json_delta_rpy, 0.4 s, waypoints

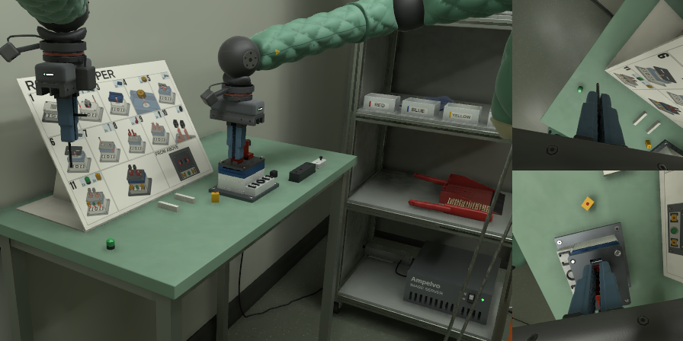R 657 252 893, 0 0 -100, 92 39 0, 7. L 617 627 992, 0 0 -100, 73 -68 0, 3. Base. Camera -243 906 1224, 74 -59 -32, -61 -79 4

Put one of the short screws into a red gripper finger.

{"right": {"position": {"x": 0.0, "y": 0.0, "z": -1.6}, "rotation": {"roll": 0.0, "pitch": 0.1, "yaw": 0.0}, "grip": 0.22}, "left": {"position": {"x": 0.1, "y": 0.2, "z": -0.2}, "grip": 0.00}}
